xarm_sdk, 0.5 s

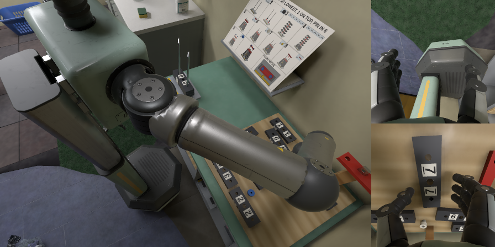R 436 -582 895, 1 1 -100, 16 99 1, 75, tips 0 -48 145, 23 46 147, 0 45 147, -23 45 146. L -22 362 471, -17 -12 -98, 96 -25 -13, 126, tips 0 76 145, 23 -74 147, 0 -74 147, -23 -74 147. Base. Camera -36 -481 1701, 34 38 -86, 77 -64 2
right.set_servo_cartesian([436.4, -581.6, 895.3, 179.6, 0.3, 170.8])
right.set_gripper_position(508)
right.move_thumb(0.0, -47.6, 144.9)
right.move_index(23.0, 45.5, 146.9)
right.move_middle(0.0, 45.5, 146.8)
right.move_ring(-23.0, 44.6, 146.0)
left.set_servo_cartesian([-21.9, 362.3, 471.3, -172.2, 9.1, 76.7])
left.set_gripper_position(850)
left.move_thumb(0.0, 75.7, 144.9)
left.move_index(23.0, -74.1, 146.5)
left.move_middle(0.0, -74.1, 146.5)
left.move_ring(-23.0, -74.1, 146.5)
base.move(0.0, 0.0, 0.0)

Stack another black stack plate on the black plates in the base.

right.set_servo_cartesian([438.2, -579.8, 858.6, 178.8, 0.0, 169.0])
right.move_thumb(0.0, -47.5, 144.9)
right.move_index(23.0, 45.9, 146.9)
right.move_middle(0.0, 46.1, 147.2)
right.move_ring(-23.0, 44.9, 146.1)
left.set_servo_cartesian([-21.8, 362.3, 471.3, -172.2, 9.1, 76.7])
base.move(0.1, -0.2, 0.0)
